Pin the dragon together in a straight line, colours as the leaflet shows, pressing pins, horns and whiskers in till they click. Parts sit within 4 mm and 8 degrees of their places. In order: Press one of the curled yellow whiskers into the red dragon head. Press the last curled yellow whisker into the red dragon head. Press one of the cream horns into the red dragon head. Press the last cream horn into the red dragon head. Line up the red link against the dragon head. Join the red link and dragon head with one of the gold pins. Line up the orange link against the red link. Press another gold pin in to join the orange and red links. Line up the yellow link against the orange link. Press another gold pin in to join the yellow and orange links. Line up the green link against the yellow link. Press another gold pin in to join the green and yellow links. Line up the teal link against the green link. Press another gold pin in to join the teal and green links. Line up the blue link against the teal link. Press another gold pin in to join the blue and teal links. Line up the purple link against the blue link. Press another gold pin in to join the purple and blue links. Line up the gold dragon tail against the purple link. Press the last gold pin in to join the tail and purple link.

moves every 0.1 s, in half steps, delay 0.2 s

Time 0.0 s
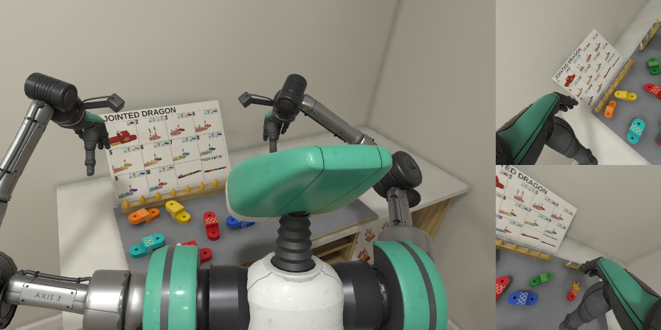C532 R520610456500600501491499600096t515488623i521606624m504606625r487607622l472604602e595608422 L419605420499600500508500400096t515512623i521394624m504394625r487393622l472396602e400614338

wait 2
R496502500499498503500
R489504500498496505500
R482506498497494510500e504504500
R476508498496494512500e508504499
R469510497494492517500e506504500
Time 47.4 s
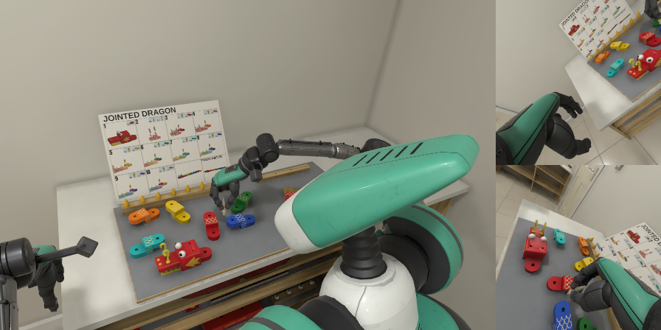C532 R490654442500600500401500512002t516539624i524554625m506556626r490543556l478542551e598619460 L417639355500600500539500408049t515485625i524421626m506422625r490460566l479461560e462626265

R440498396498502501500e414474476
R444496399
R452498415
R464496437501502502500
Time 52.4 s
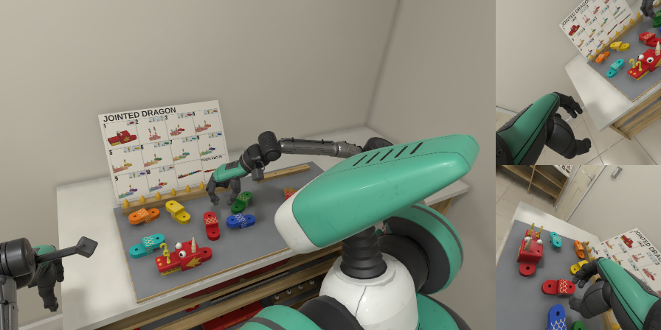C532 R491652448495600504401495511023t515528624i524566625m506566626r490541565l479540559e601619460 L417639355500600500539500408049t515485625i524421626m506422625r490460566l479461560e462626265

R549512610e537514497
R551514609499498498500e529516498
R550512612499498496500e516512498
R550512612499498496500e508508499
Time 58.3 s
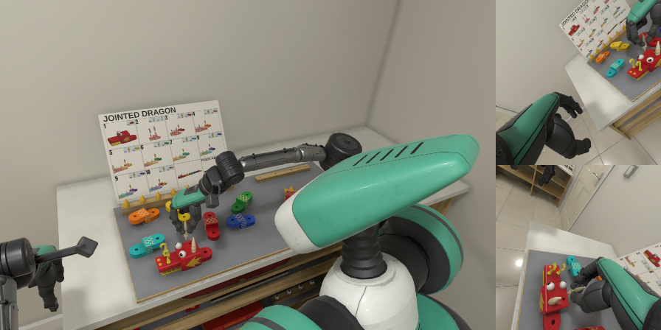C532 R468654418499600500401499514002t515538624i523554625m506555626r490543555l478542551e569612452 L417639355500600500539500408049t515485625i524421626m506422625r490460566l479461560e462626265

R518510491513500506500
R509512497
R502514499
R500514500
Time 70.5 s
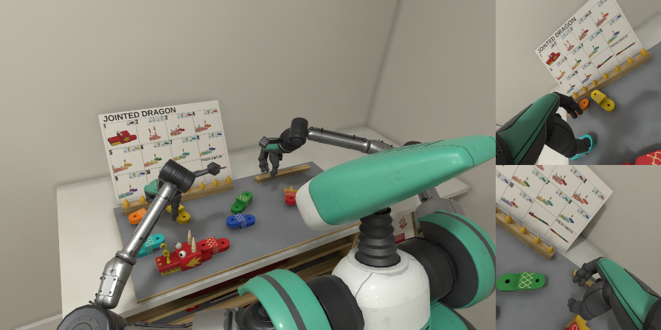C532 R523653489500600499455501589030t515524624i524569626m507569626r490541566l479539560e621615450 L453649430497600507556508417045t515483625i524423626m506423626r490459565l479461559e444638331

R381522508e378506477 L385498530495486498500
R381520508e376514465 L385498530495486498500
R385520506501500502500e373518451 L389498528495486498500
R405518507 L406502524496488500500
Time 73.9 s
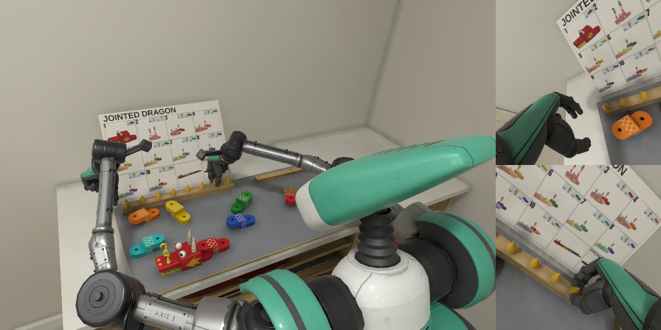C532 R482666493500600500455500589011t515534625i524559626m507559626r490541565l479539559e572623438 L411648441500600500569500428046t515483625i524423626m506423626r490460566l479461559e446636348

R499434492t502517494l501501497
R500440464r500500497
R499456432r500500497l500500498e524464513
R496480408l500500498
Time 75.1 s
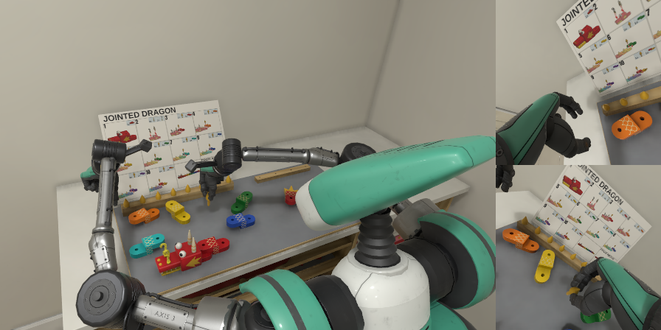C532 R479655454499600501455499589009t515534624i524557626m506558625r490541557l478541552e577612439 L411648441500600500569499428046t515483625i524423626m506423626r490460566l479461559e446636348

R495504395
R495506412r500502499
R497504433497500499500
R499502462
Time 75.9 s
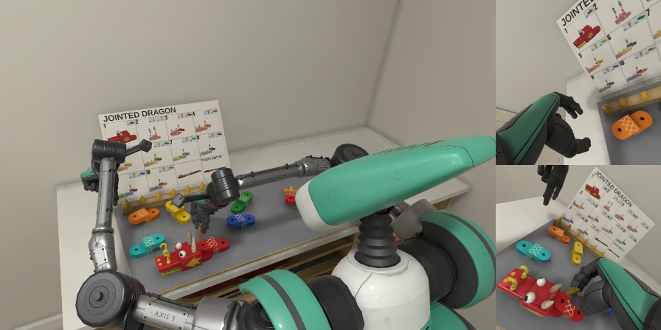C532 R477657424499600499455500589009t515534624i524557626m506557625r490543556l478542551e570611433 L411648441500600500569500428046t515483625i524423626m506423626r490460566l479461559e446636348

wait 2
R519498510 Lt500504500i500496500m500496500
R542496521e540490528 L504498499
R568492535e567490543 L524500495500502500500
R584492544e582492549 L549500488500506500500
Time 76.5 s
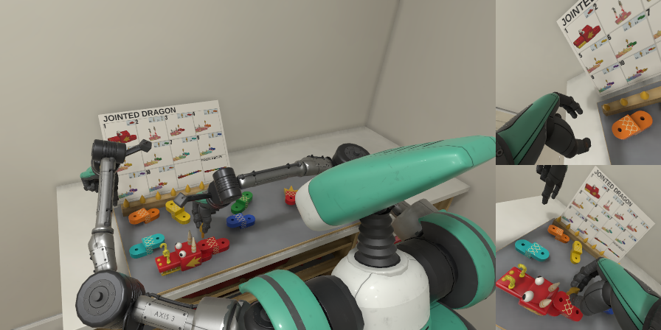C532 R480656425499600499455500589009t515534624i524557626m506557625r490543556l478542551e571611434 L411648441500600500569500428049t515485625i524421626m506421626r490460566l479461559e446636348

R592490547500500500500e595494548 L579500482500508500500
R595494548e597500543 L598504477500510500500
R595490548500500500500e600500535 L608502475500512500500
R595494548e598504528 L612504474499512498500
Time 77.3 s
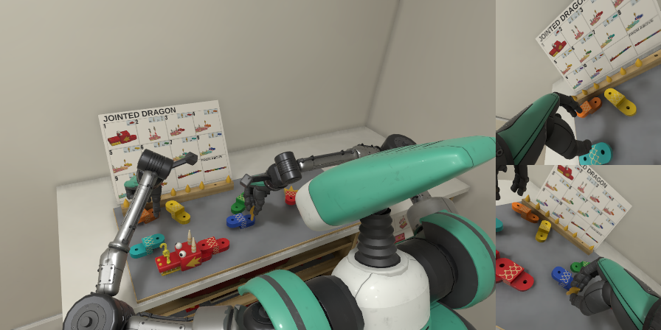C532 R515654443498600499455500589009t515534624i524557626m506557625r490543556l478542551e607610449 L445650433500600500560501420053t515487625i524419626m506419626r490460566l479461559e444639338

R595492548 L609516477497512499500
R589492546 L607530478499512498500
R576494538 L599550479499512498500
R558496530e564508483 L588560478499510498500
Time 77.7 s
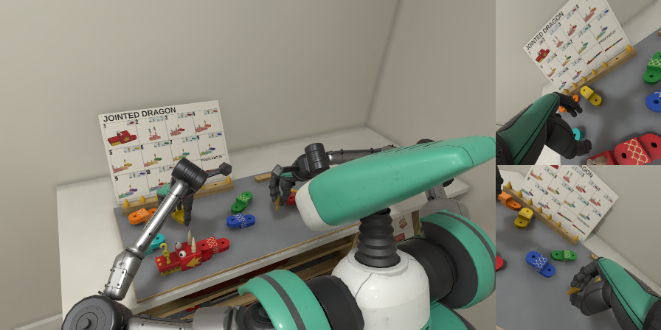C532 R534652453499600499455500589009t515534624i524557626m506557625r490543556l478542551e628612449 L466652428499600500553500415053t515487625i524419626m506419626r490460566l479461559e444639337

R532498516502500499500 L570556483499508498500
R511498507m500492497 L553544487
L530524493
L511510496498502501500
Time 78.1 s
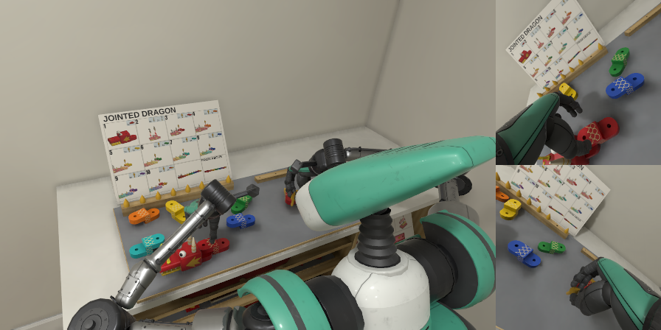C532 R544652458499600499455500589009t515534624i524557626m506557625r490543556l478542551e641615446 L483663423500600500547500412053t515487625i524419626m506419626r490460566l479461559e445644337

L502500499
L500498500
hold
hold
hold
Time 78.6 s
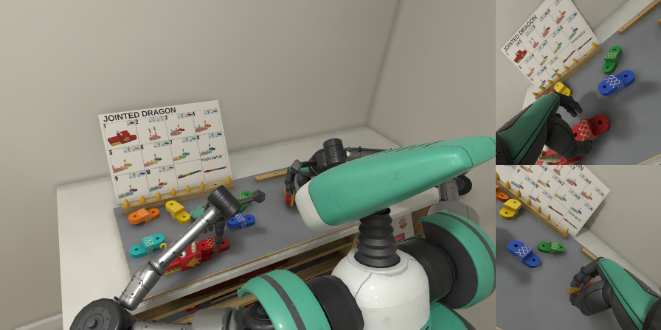C532 R544652458499600500455500589009t515534624i524557626m506557626r490543556l478542551e641615446 L485666423500600499547500412053t515487625i524419626m506419626r490460566l479461559e445645338

L499512498t500494500i500505500m500506500
L499524498
L499532498i500505500
L502530499t500495500i500506500m500506500
L502518499t500495500i500506500m500506500
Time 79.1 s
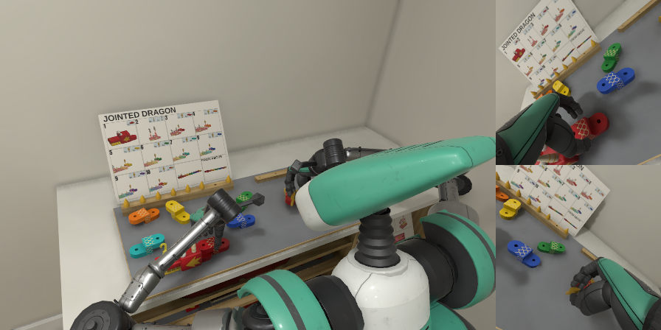C532 R544652458499600500455500589009t515534624i524557626m506557626r490543556l478542551e641615446 L485669423500600500547500411044t515483625i524423626m506424626r490460566l479461559e445646337

L500506500i500506500m500506500
Lt500500499i500506500m500503500
Lt500497499i500502499m500502499
Lt500491498i499503499m500504498r500500499
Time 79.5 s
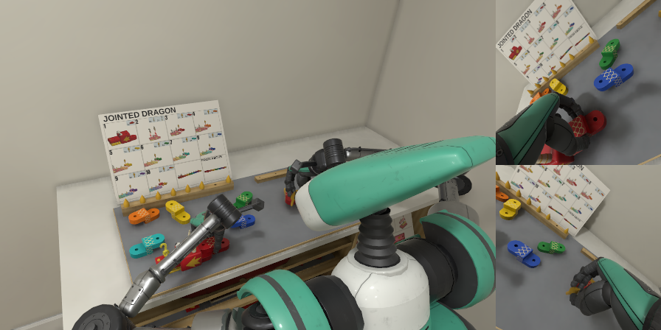C532 R544652458499600500455500589009t515534624i524557626m506557626r490543556l478542551e641615446 L485672423500600500546500411036t515480625i524429626m506429626r490460566l479461559e446647336

Lt501484497i499504499m500505498r500500497l500500497
Lt501482497i499507499m500507498l501500497
Lt501484497r500500497
Li499508498r500500497l501499498
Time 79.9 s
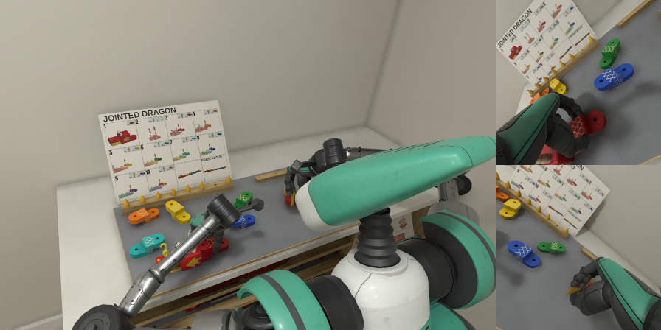C532 R544652458499600500455500589009t515534624i524557626m506557626r490543556l478542551e641615446 L485672423500600499547500411034t515478624i524430626m506430625r490460564l478460558e446647336

Ll500500498
Lr500500497l500500498
L504500494r500500497l500500498
L508498482502502499500
L511498479r500499497l500499498
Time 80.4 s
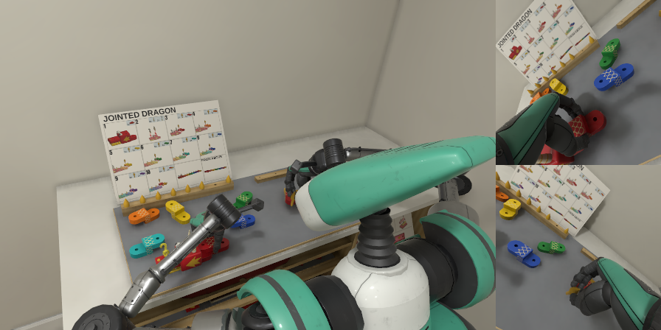C532 R544652458499600500455500589009t515534624i524557626m506557626r490543556l478542551e641615446 L485672423500600499547500412033t515478624i524430625m507430625r490460560l479460554e446647336

L508498486500502500500
L503500497
Lr499499499l500499499
hold
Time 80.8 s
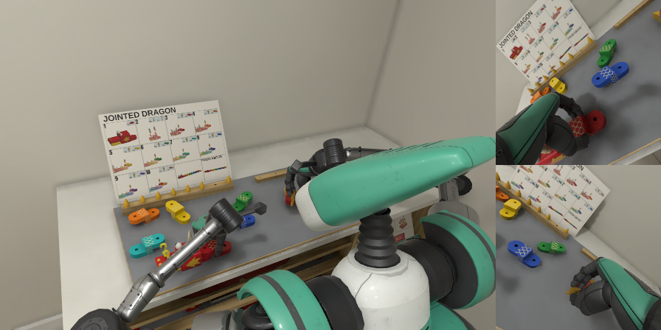C532 R544652458499600500455500589009t515534624i524557626m506557626r490543556l478542551e641615446 L487672420500600500546500411033t515478624i524430625m507430625r491459557l479459552e445646333

hold
Lr500498499
hold
hold
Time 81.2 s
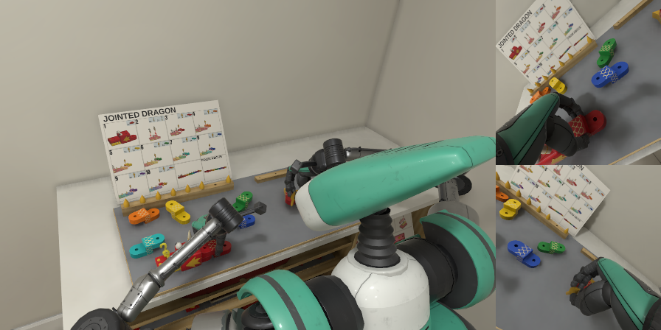C532 R544652458499600500455500589009t515534624i524557626m506557626r490543556l478542551e641615446 L487672420500600500546500411033t515478624i524430625m507430625r490458556l478458551e445646334

L500498500t501493499i500504499m500504499r499500500
Rt503518494 L500496500t499500500i500501500m500501500r500501500
Lt500501500i500499500m500499500
L499496498t500501500i500498500m500498500
L499490498t500501500i500497500m500497500
L500480500t500502500i500497500m500497500
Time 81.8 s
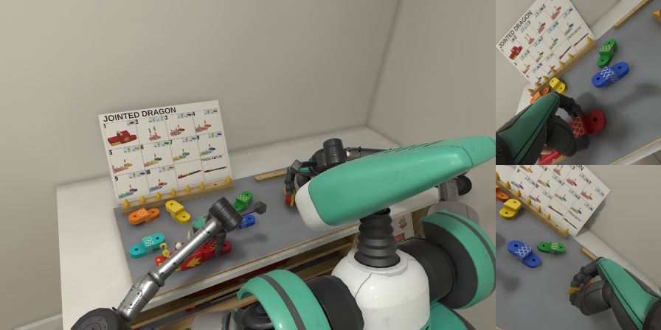C532 R544652458499600500455500589009t516534624i524557626m506557626r490543556l478542551e641615446 L487672420500600500545500411036t515480625i524429626m507429626r490458556l478458551e445646334

L496464501t500505500i500495500m500495500r500500503l501502502e498484507
R497500499 L488450502t500503500r500501504l501502503
R490500495 L460434506r500503505l500502506
R479502489 L434428512r500501506
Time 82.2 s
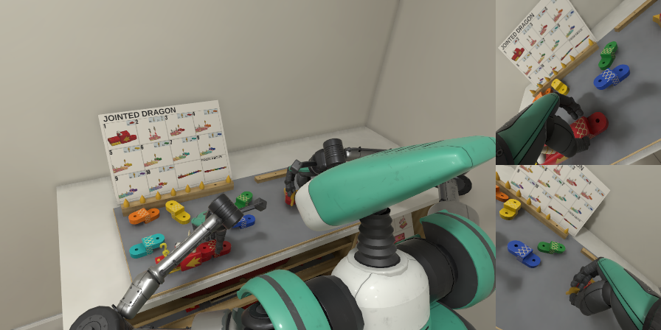C532 R544652458499600500455500589009t516534624i524557626m506557626r490543556l478542551e641615446 L486668420500600500545500411042t515482625i524425626m507425626r490458557l478459552e445645335

R458502477 L414426517l500501503
R436504466498500501500 L406434517r500499503l501500502
R416506456 L398456518r500500502l501500502
R405506450e393484512 L390480519502500499500r500500502
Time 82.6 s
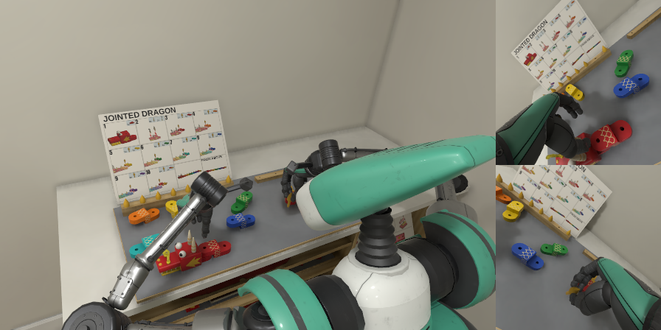C532 R540652456499600500455500589009t516534624i524557626m506557626r490543556l478542551e636614447 L475654422500600500546500411046t515484625i524423626m507422626r490460563l478461557e444640334

R397506446e386482504 L385494519
R397506446e387484493 L385498519e498494490
R400506447e388490486 L385498519
R402506447e392494478 L390498519501500502500
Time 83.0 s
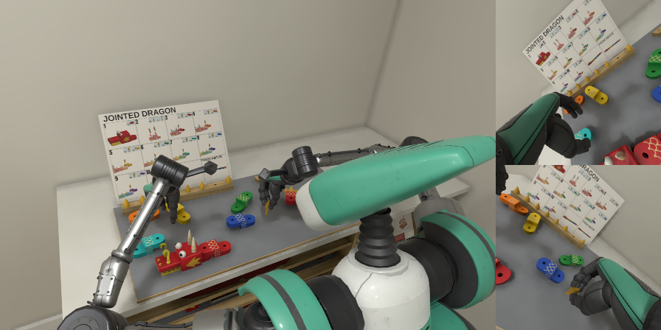C532 R521653446499600499455500589009t516534624i524557626m506557626r490543556l478542551e616611450 L454648426501600500545499411046t515484625i524423626m507422626r490460566l479461559e444638331

R400508447498500501500e393500471 L407500515
R400508447e394500462 L430502513
R400508447e398502454 L460502508
R402506449e407504449 L486500503
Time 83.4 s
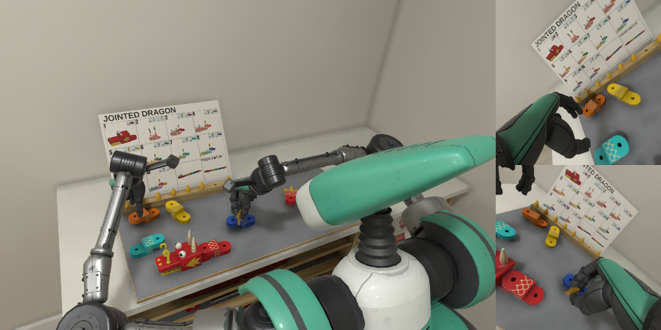C532 R501655436500600499455500589009t516534624i524557626m506557626r490543556l478542551e593609445 L432648430501600500545499411046t515484625i524423626m507422626r490459566l479461559e444637333

R416504456e423508452
R437502468e442506459
R466502483e473502478
hold
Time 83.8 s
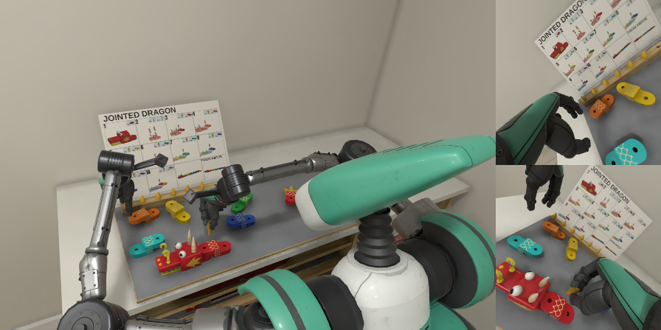C532 R481656426500600499455501589009t516534624i524557626m506557626r490543556l478542551e573610435 L427648432500600500545500411046t515484625i524423626m507422626r490459566l479461559e444637334

hold
hold
hold
L500498500
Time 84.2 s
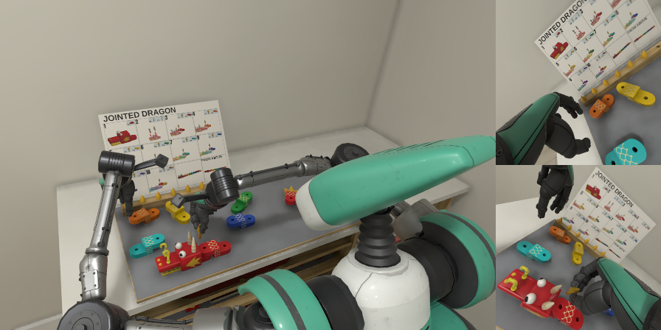C532 R477657424499600499455500589009t516534624i524557626m506557626r490543556l478542551e570610432 L427648432500600500545500411046t515484625i524423626m507422626r490459566l479461559e444637334

hold
hold
Rt501518494m500493497
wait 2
R507500489499500496500
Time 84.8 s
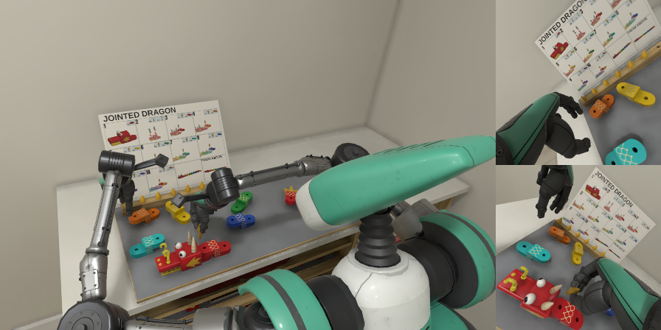C532 R477657424499600499455500589009t516534624i524557626m506557626r490543556l478542551e570610433 L427648432500600500545500411046t515484625i524423626m507422626r490459566l479461559e444637334

R511500479498500494500
R513502472497498492500
R514504476497498492500
R510508481
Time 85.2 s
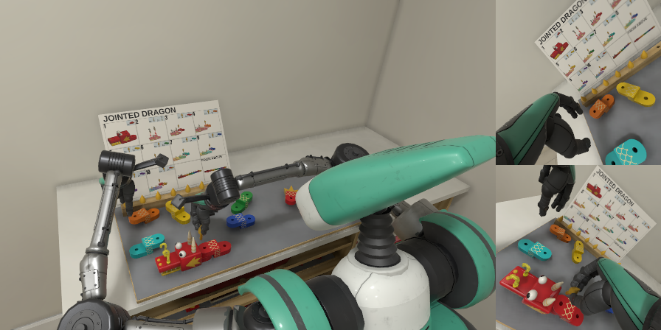C532 R478657422501600499455502589009t515534624i524557626m507557626r490543556l478542551e569610432 L427648432500600500545500411046t515484625i524423626m507422626r490459566l479461559e444637334

R505512490
R502514499
R501512504
R501514504
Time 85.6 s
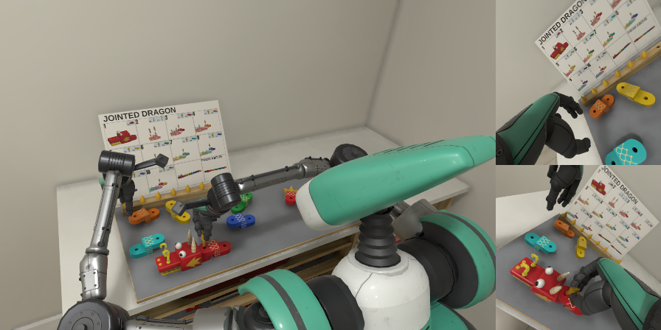C532 R480658418504600497454504589009t515534624i524557626m507557626r490543556l478542551e569611432 L427648432500600500545500411046t515484625i524423626m507422626r490459566l479461559e444637334

R500516500
R500512500
hold
hold
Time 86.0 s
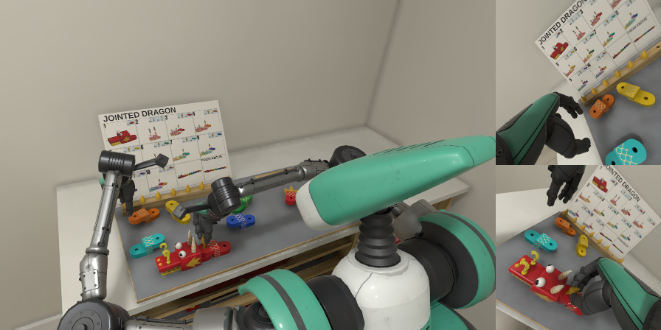C532 R480662419504600497454504589009t515534624i524557626m507557626r490543556l478542551e569612432 L427648432500600500545500411046t515484625i524423626m507422626r490459566l479461559e444637334

hold
R503500497t502521492i497488496m499491496
R505504496498502501500t502522492
R503514497m499490495
R502524499499500498500
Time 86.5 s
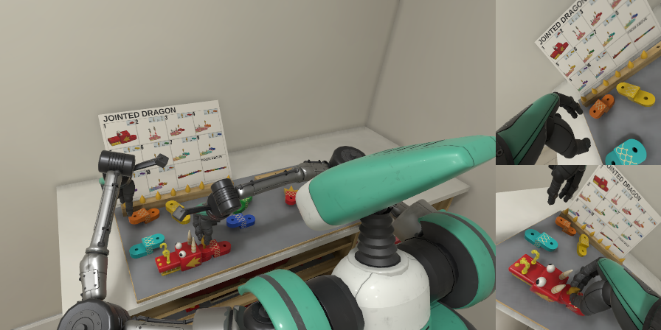C532 R480662419504600497454504589008t515534624i524557626m507557626r490543556l478542551e569612433 L427648432500600500545500411046t515484625i524423626m507422626r490459566l479461559e444637334

R499532498
R501532497
R502528499
R502518499
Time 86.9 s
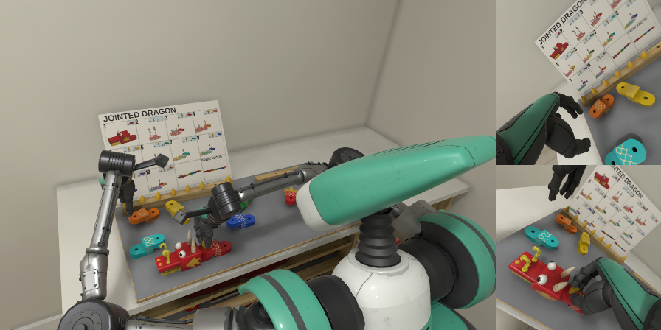C532 R481665419504600497455504589008t515534624i524557626m506557626r490543556l478542551e569614433 L427648432500600500545500411046t515484625i524423626m507422626r490459566l479461559e444637334

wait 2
R502510499t502517494i498491496m500493497
R502506499t501506498i499497499m500498499
R500504500t500499500i500501500m500501500
Rt500499500i500501500m500501500
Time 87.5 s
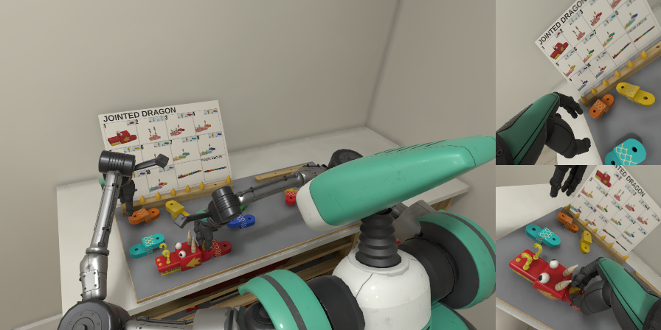C532 R481667418504600497455504589008t515534624i524558626m506557626r490543556l478542551e569615433 L427648431500600500545500411046t515484625i524423626m507422626r490459566l479461559e444637334

Rt500498500i500502500m500502500
R502500499t500498500i500502500m500503500e502492499
R502494499t500495500i500507500m500508500r500499501l500499501
R501484502t500491500i499512500m500513500r500499502
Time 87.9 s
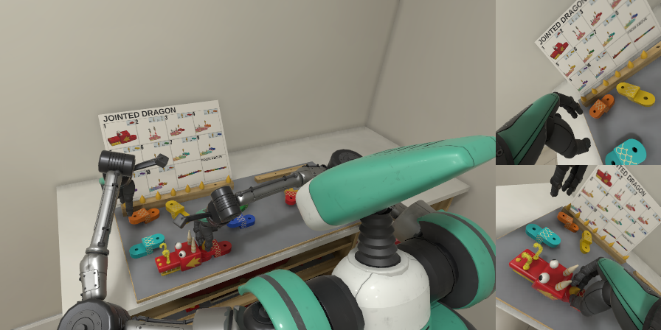C532 R481667418505600497455505589013t515531624i525559626m506559626r490543556l478542551e568615433 L427648432500600500545500411046t515484625i524423626m507422626r490459566l479461559e444637334

R503468509t500494500i499510499m500509500r500498506l501498505
R507458525i499505500m500504500r500499504l500499503 L501500502
R518460561501500502500i500500499r500498507l500500504 L502512510503496501500
R526468595501500504500i500499500l500499504 L505524524506488504500
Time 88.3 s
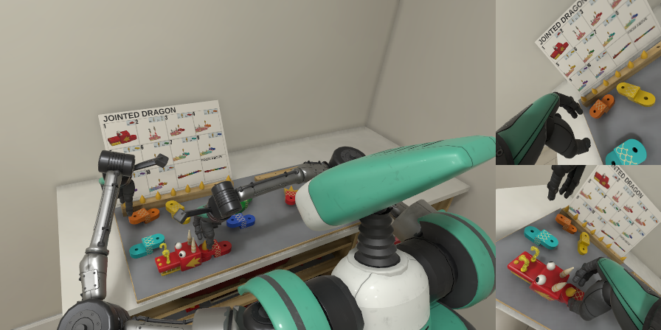C532 R481663420505600497455505589031t515524624i524570625m506570626r490542559l478540554e569613433 L427648432500600500545500411046t515484625i524423626m507422626r490459566l479461559e444637334

R533476613i500499500r500499505l501499504e561492539 L508540538509480507500
R534478615503500501500 L510550550512476508500
R534478615503500503500 L509556552512474508500
R534480615l500500501 L510556552512474510500
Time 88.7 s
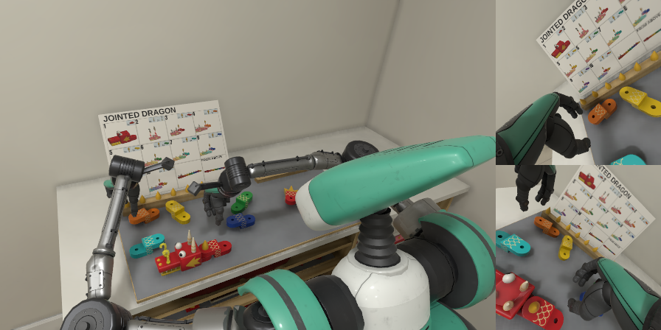C532 R486657438503600497455504589031t515524624i524570625m506570625r490540565l479539558e578611439 L428654437497600504553505416046t515484625i524423626m507422626r490459566l479461559e444639335

R534480615 L510546545512478510500
R534478615503502501500e542500516 L508536533509482507500
R533478613503502503500e539500513 L502518518
R534478611503500503500e532502512 L502508506501496502500
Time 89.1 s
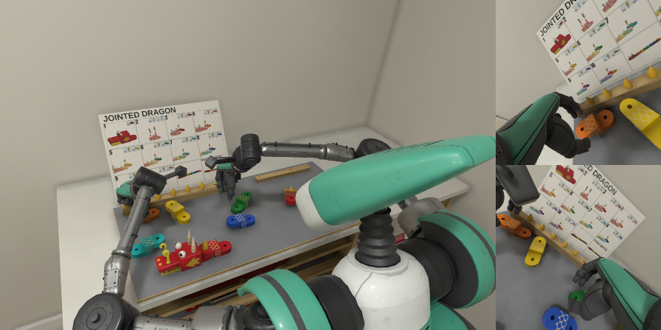C532 R493653461502600498455503589031t515524624i524570625m506570625r490540566l479539560e589612445 L429664448490599512566516426046t515484625i524423626m507422626r490459566l479461559e446645341

R528482594503500503500e524504508 L500498500
R522486571
R510492539
hold
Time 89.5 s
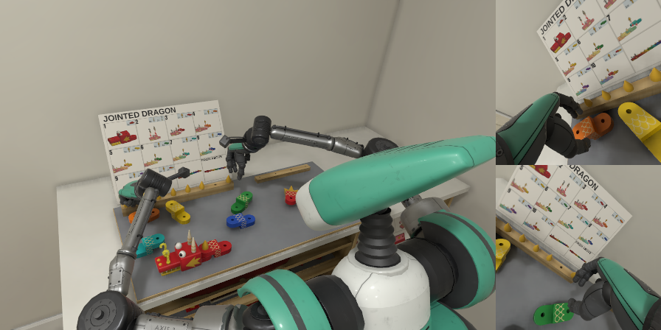C532 R500649482500600499455501589031t515524624i524570625m506570625r490540566l479539560e595612447 L429665449488599512568517429046t515484625i524423626m507422626r490460566l479461559e447646343

R500500500
hold
hold
hold
R492510512 L501510502t500495500i500505500m500506500
